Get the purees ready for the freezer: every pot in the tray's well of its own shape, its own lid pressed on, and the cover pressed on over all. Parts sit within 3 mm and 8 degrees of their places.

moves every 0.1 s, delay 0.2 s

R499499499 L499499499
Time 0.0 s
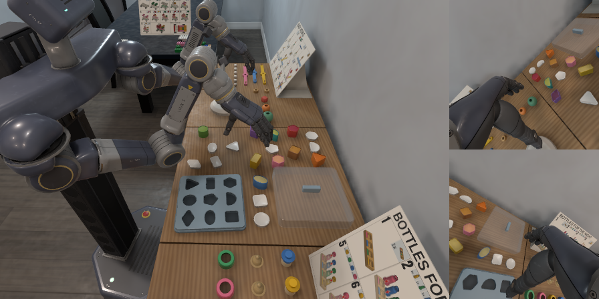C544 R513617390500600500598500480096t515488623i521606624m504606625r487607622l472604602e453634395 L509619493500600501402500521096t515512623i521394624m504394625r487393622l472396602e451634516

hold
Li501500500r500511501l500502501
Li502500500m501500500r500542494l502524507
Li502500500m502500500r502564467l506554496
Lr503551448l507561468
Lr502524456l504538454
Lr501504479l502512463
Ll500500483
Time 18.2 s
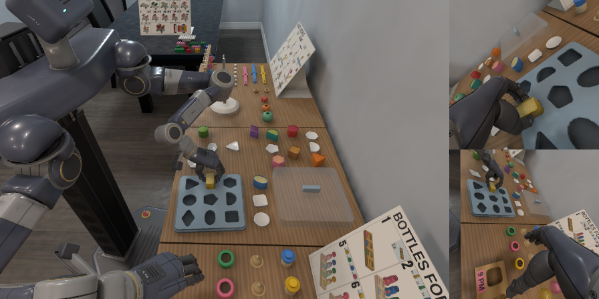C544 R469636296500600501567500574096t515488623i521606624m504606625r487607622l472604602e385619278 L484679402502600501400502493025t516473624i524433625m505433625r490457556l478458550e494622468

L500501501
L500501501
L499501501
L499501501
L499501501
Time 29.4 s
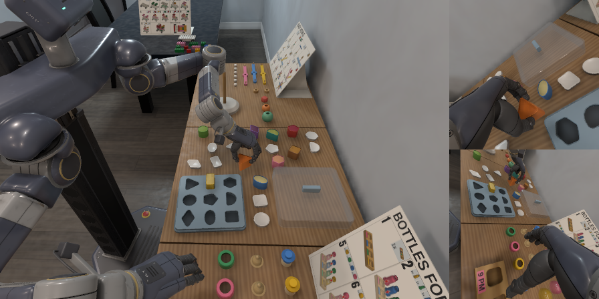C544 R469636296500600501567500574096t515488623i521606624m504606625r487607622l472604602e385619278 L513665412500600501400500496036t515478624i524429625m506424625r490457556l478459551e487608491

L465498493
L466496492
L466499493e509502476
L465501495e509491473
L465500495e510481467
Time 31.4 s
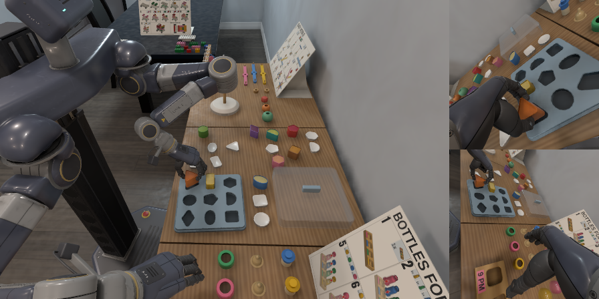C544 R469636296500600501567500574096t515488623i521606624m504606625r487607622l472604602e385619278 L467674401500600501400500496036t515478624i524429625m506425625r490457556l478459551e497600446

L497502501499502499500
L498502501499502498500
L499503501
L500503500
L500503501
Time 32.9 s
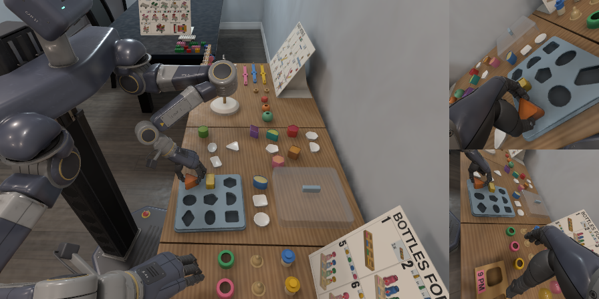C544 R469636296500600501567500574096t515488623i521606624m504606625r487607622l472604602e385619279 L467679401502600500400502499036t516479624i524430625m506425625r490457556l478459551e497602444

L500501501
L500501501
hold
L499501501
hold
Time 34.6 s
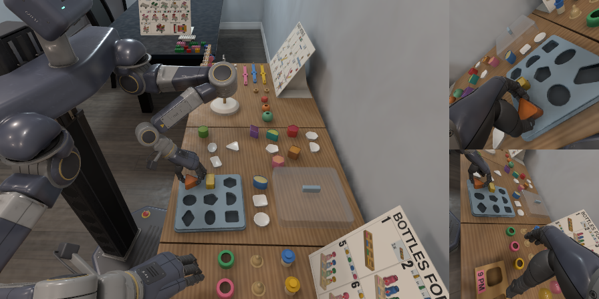C544 R469636296500600501567500574096t515488623i521606624m504606625r487607622l472604602e385619279 L467680401502600500400502499038t515480624i524429625m506424625r490457556l478459551e497603443

Lt500504500i500496500m500496500
Li500497500
Lt500503500i500497500m500501500r500501502l501502502
Li500497500r500502506l500502505
Lr500501504l501502505
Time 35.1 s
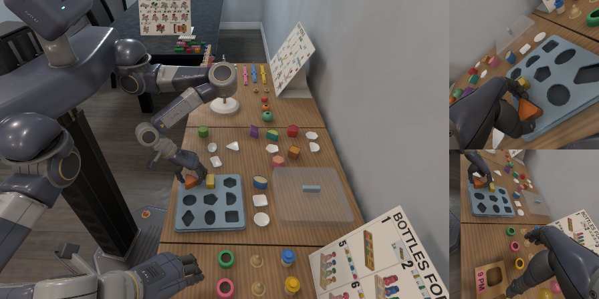C544 R469636296500600501567500574096t515488623i521606624m504606625r487607622l472604602e385619279 L467680401502600500400502499047t514484624i524424625m506419625r490457556l478459551e497603443

Lr500501503l500500503
Lr500502503l500500502
Lr500502504l500500502
L500497501l501501502
L500493501l501500502
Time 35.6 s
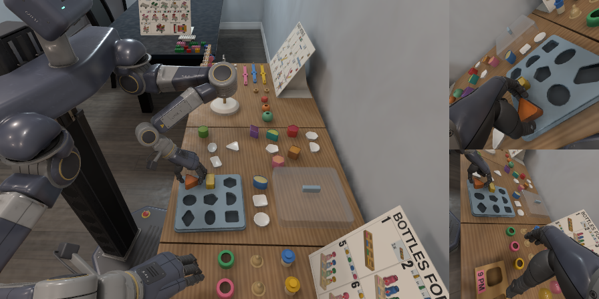C544 R469636296500600501567500574096t515488623i521606624m504606625r487607622l472604602e385619279 L467680401502600500400502499049t514485624i524421625m506421625r490460562l478461557e497603443

L499487501r500499501
L499481501r500499501
L502476504500498500500t501506500i500494500m500494500r500499501l500500501
L508473510500494500500e499473519
L515477518500490500500e497465527
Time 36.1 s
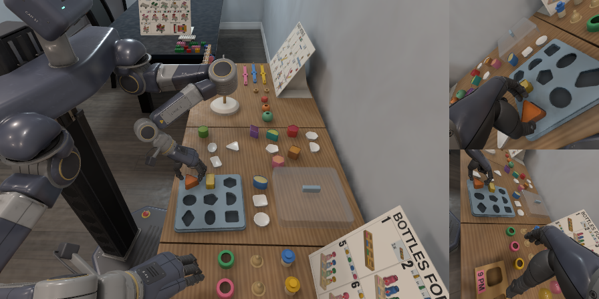C544 R469636296500600501567500574096t515488623i521606624m504606625r487607622l472604602e385619279 L467674401502600500400502499049t514485624i524421625m506421625r490460565l479461559e497600445

L521487525500487500500t500502500
L525495529500485501500e496488543
L526499530500485501500
L525499529500485500500
L525500529500485500500e489494537
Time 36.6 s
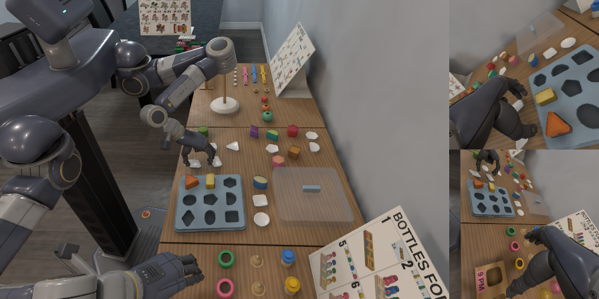C544 R469635296500600501567500574096t515488623i521606624m504606625r487607622l472604602e385619278 L476665412501600500402501479061t515491624i524416625m506415625r490460566l479461560e495589462

L525500529500485500500
L525499529500485500500
L522499530500485500500
L519500532500485500500e485505531
L510500533500485500500e485511531
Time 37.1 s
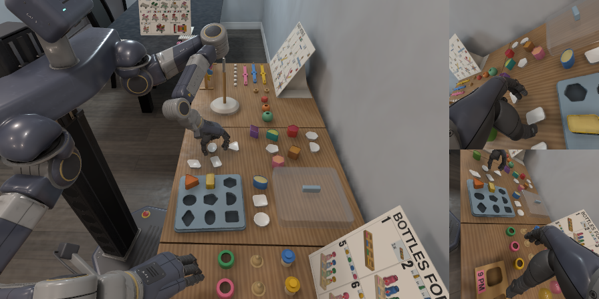C544 R469636296500600501567500574096t515488623i521606624m504606625r487607622l472604602e385619278 L490665428500600500412500452061t515491624i524416625m506415625r490460566l479461560e488586483

L498500534500485500500
L487500535500485500500e483511526
L480499534501485500500
L478499533501485500500
L478500532500484500500
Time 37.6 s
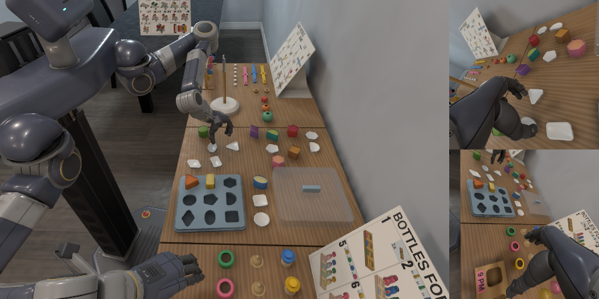C544 R469636296500600501567500574096t515488623i521606624m504606625r487607622l472604602e385619278 L493665446500600500430500429061t515491624i524416625m506415625r490460566l479461560e479590500

L479500532500484500500
L479500533500485500500e472496521
L479503533500485501500
L480507532500485501500
L483513528501488500500
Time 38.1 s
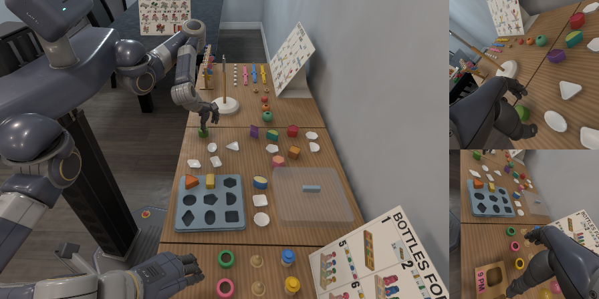C544 R469636296500600501567500574096t515488623i521606624m504606625r487607622l472604602e385619278 L481665464500600500454500411061t515491624i524416625m506415625r490460566l479461560e465590513

L489524518501493500500
L494529509
L497527503e503522501
L498520500
L499512500500500500500
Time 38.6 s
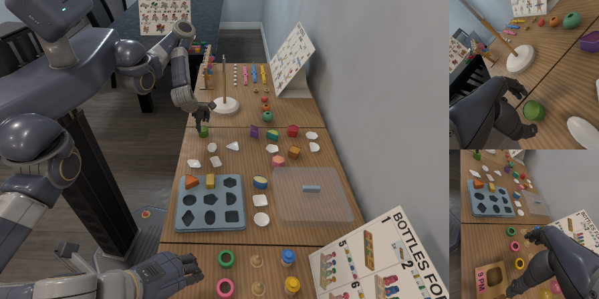C544 R469635296500600500567500574096t515488623i521606624m504606625r487607622l472604602e385619278 L473675476499600500470500405061t515491624i524416625m506415625r490460566l479461560e455595520

L499506501
hold
hold
hold
hold
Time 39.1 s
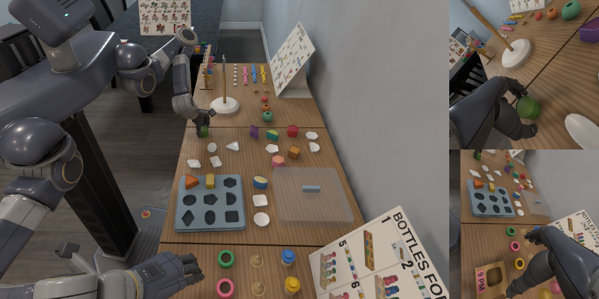C544 R469636296500600500567500574096t515488623i521606624m504606625r487607622l472604602e386620278 L473682477499600500470500405061t515491624i524416625m506415625r490460566l479461560e456601520

L501498501t500496500i500504500m500503500
L502498502t500495500i499502500m500502500
L501499502t500490500i499505500m500504500r500500498l500500498
Lt500495500i500505500m500505500r500500501l501500500
L499499501t500496500r500500501l500500501
Lt500497500i500505500m500505500r500500501l500500501
Lt500497500i500505500m500505500
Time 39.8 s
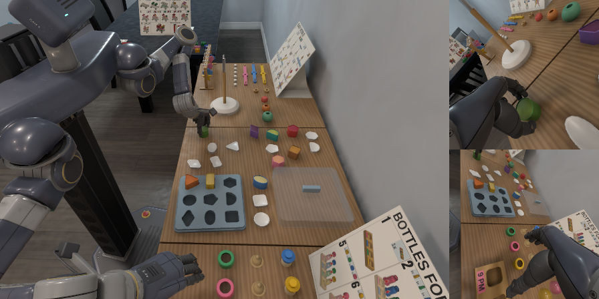C544 R469636296500600500567500574096t515488623i521606624m504606625r487607622l472604602e386620278 L474681477499600500470500405048t515483624i523421625m506419625r490460565l479461559e456600520

Lt500497500m500505500
Lt500501500i500499500m501500500
Lt500493499i500502500m500502499r500500499l500500499
Lt501486497i499505499m500505498r500500497l501500497
Lt501482497i499508499m500508498
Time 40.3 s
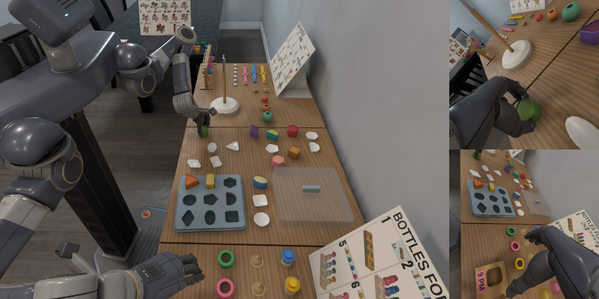C544 R469636296500600500567500574096t515488623i521606624m504606625r487607622l472604602e386620278 L474681477499600500470500405043t515483625i524425625m506425625r490460566l479461560e455600520

Lr500500497l501499497
Lt501484497i499509499m500509498r500500497l501500497
Ll500500498
Lr500500497l500500498
Li499509498r500499497l500500498
